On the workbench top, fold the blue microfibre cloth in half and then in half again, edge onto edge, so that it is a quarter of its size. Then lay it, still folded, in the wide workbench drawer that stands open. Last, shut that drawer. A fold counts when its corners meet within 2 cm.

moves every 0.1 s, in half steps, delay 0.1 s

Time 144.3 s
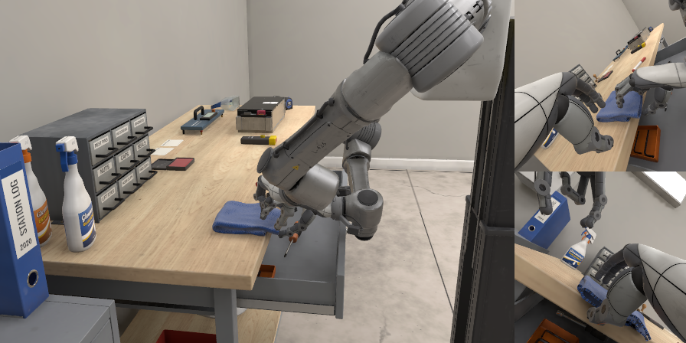C519 R506631532422562507438421505052t513517634i526584635m507585635r489544571e574593610 L503611503480588542538547420051t513483634i526415636m507416635r489456571e553513415

R521504511500492500500 L511512507506496504500
R520502520500494500500 L518526513514490508500
R518500532 L523542517521486511500
R516500543501498502500 L526552524525482514500
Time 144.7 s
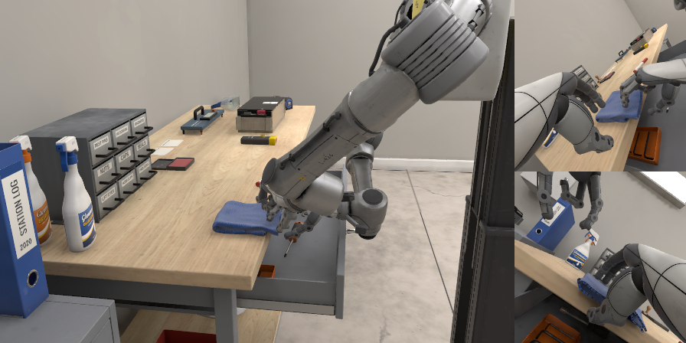C519 R510632534422562502438422502052t513517634i526584635m507585635r489544571e576594616 L505614505475585547539553425051t513483634i525415636m507416635r489456571e558524414

R515500558 L525556533525480516500
R512500572498498501500 L520554542526480518500
R502502580498500501500e497492572 L511550552523482517500
R489504579e491486563 L503542559518486515500e552616542
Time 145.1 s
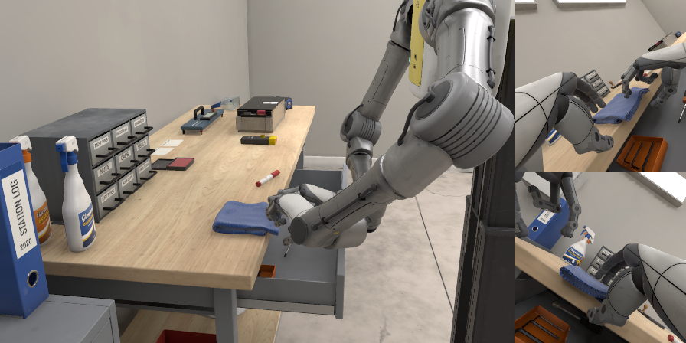C519 R512632547422562501438422501052t513517634i526584635m507585635r489544571e576594631 L509625512460572557541570442051t513483634i525415636m507416635r489456571e569549418

R481504565e491488546 L497532555512490510500e547594540
R481504547501502502500e492490531 L496524542509492507500e535570536
R488500526 L495516534507492506500e522552530
L497512527504494505500e516540526
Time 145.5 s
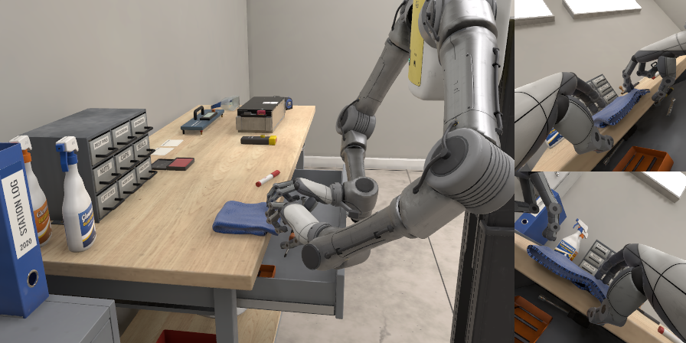C519 R508634559421561502439421502052t513517634i526584635m507585635r489544571e575592639 L507632523451563560540578451051t513483634i525415636m507416635r489456571e577565426

L500506517e510522515
hold
L503498503500500500500
R503500501
